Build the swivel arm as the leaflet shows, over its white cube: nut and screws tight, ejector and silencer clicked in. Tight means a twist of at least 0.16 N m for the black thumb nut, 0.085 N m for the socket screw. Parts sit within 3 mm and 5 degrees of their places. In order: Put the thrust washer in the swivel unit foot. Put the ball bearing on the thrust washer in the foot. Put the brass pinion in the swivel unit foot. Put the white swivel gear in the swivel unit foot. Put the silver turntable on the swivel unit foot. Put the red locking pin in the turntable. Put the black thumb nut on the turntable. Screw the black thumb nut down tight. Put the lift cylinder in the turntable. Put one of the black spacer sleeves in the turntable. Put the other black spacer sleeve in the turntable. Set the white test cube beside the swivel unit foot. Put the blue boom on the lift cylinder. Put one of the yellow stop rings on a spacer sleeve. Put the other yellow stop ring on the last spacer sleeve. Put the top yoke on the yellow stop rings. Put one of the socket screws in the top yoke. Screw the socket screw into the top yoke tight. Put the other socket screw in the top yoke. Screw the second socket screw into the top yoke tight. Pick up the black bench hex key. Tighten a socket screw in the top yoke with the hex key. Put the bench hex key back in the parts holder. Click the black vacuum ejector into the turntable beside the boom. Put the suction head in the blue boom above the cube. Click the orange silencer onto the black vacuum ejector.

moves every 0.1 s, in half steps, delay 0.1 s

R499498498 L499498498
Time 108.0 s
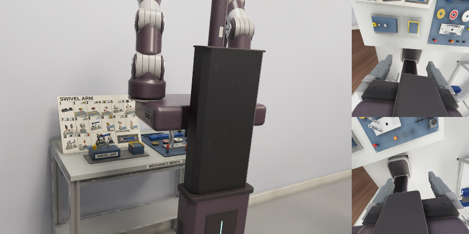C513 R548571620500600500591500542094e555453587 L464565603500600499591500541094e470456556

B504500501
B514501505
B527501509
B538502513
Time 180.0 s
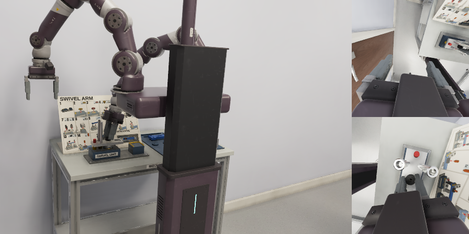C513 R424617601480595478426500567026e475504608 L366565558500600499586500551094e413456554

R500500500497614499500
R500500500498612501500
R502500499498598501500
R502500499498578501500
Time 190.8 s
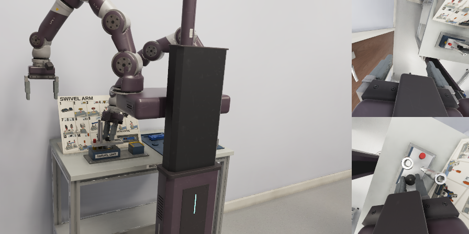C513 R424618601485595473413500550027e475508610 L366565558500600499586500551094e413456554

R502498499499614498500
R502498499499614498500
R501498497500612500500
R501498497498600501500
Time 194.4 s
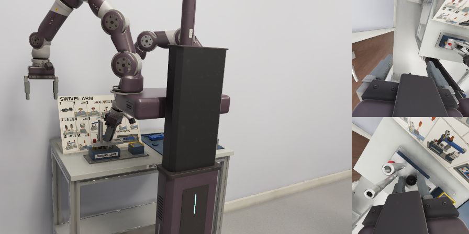C513 R424618601471596499497500600034e473501602 L365565558500600499586500551094e412455554

R502498499498386501500e525532536 Le497498499
R502498499498386501500
R500498500498384501500
R502498499500394500500
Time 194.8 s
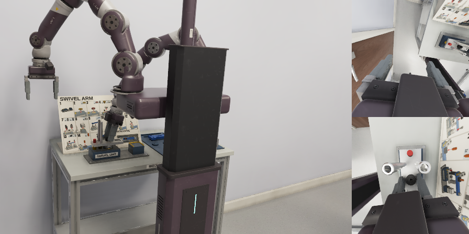C513 R424618601480596479429501570034e476506608 L366565558500600499586500551094e412455554

R504500501499410503500
R504500499499456503486
R504498499500522500500
R504498499500572500500
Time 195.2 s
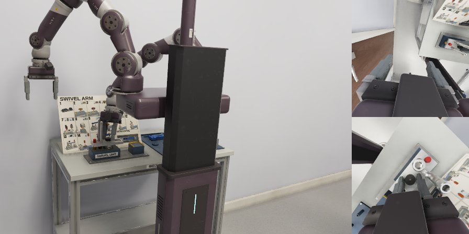C513 R424618601495595470402500519026e473510610 L365565558500600499586500551094e412455554

R502498499500600500500
R502496499500614500500
R502496499500616500493
R502496499499616498504
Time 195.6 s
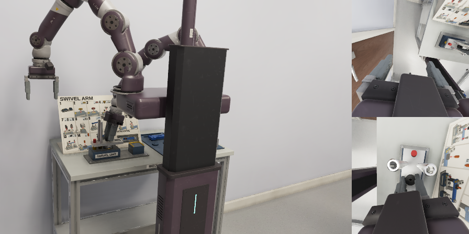C513 R424618601477595480433500574026e476506608 L366565558500600499586500551094e412455554

R501496497499614498500
R501496497500606500500
R501496497499590503500
R501496497498546501514
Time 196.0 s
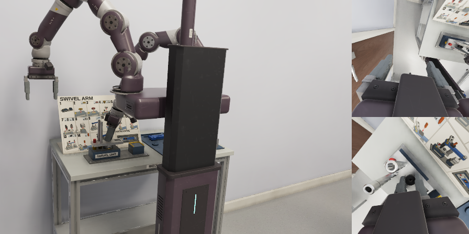C513 R424618601471596504512499599026e468498599 L365565558500600499586500551094e412455554

R501496497498480501508
R502498499498428501500
R503498501498400501500e561530540 Le497500499
R504498501499390498500
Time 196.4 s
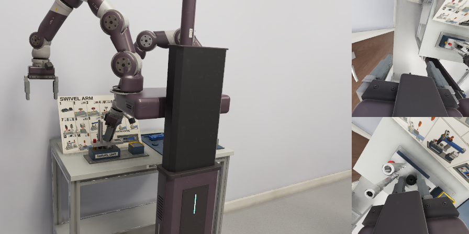C513 R424618601471596502507500600034e469499600 L366565558500600499586500551094e412455554

R502498499500384500500
R502500499498384501500
R502500499498386501500
R502498499498394501500
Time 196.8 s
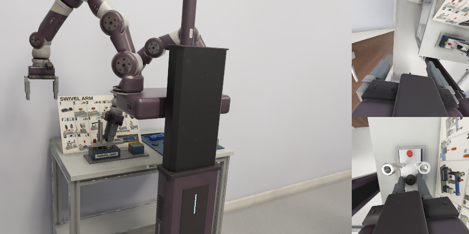C513 R424618601480596479429500570034e476506608 L366565558500600499586500551094e412455554

R503498501498410501500
R504498499498454501486
R504498499500520500500
R501498497501574502500
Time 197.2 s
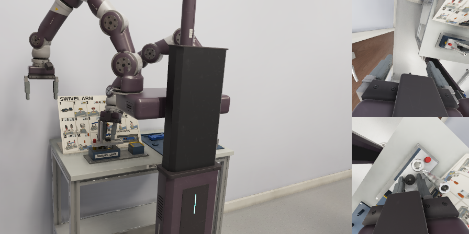C513 R424618601495595470402501518027e474511610 L365565558500600499586500551094e412455554

R501498497501602502500
R502498499500614500492
R502498499499616498500
R502498499499616498500
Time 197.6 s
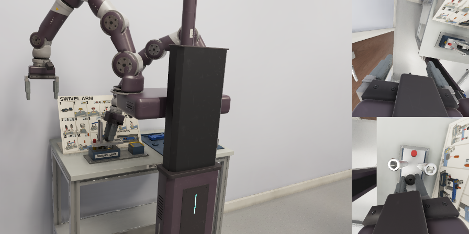C513 R424618601475595483442500582027e477504606 L366565558500600499586500551094e412455554

R501498497499612498500
R501498497498606501500
R501498497498592501500
R501498497498546501514
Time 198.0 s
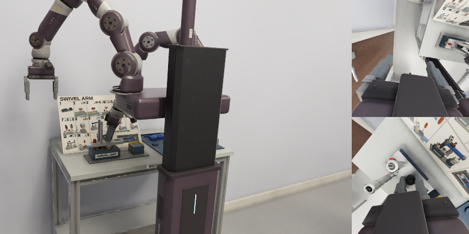C513 R424618601471596504512499599027e468498599 L365565558500600499586500551094e412455554

R501498497496478501507
R501498497496428501500
R504498501498400501500
R504498501500388500500e549534538 Le497500499
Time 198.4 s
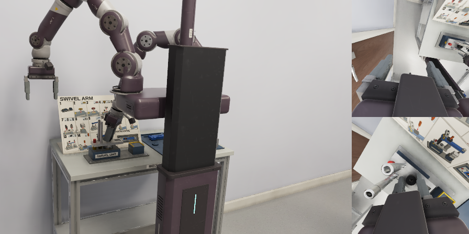C513 R424618601471596499497500600034e474501602 L366565558500600499586500551094e412455554

R504498501500384500500
R501500497500386500500
R502500499500384500500
R504500499498392501500
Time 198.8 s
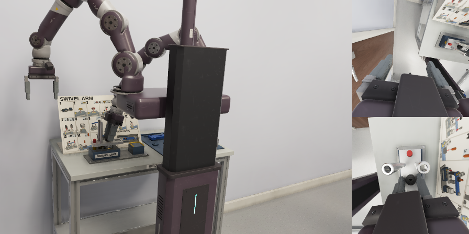C513 R424618601479596479429500571034e476506608 L366565558500600499586500551094e412455554

R504498501498410501500
R504498501498456501487
R502498499500522500500
R501498497500572500500
